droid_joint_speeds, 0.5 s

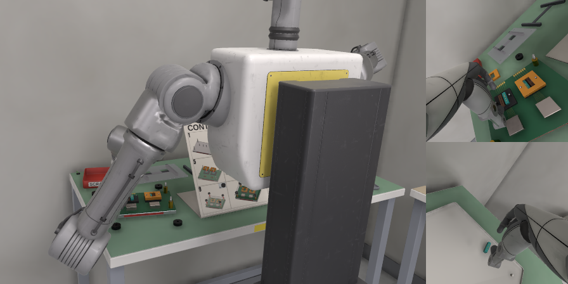R joints 71 78 -101 67 -112 59 -81, 600 -663 80, 0 0 -100, 18 -98 0, 19, tips 16 26 122, 17 75 123, 7 47 80, -11 44 71. L joints 6 32 -30 132 14 -84 32, 499 209 49, 0 0 -100, -97 25 0, 26, tips 15 -21 122, 17 -80 124, 7 -47 80, -11 -44 71. Torso joints 814. Base. Camera -638 564 589, 83 -48 -30, -49 -87 4

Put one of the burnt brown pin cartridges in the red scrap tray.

[0.00, 0.00, 0.00, 0.00, 0.00, 0.00, 0.00, 0.81, 0.000, 0.000, 0.000, 0.000, 0.000, 0.000, 0.000, 0.000, 0.000, 0.000, 0.000, 0.000, -0.02, 0.00, -0.01, -0.05, -0.01, 0.06, -0.02, 0.82, 0.001, -0.012, 0.000, 0.002, 0.011, 0.000, 0.000, 0.000, 0.000, 0.000, 0.000, 0.000, 0.000, 0.000, 0.000, 0.000]
